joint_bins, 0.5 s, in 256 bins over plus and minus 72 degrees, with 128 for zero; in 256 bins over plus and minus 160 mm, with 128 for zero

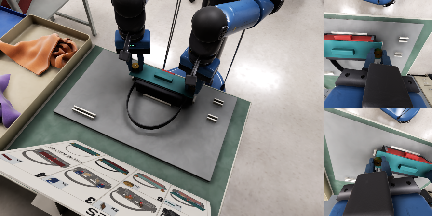R joints -25 12 96 0 -108 168, 466 -35 85, 0 0 -100, -60 80 0, 22. L joints -10 1 110 0 -111 -168, 432 158 86, 1 0 -100, -4 100 0, 22. Torso joints 788. Base. Camera 825 291 632, -44 -27 -86, -56 83 3

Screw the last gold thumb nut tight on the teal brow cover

128 128 128 128 128 129 93 128 129 127 128 127 127 93 128 128 128 128
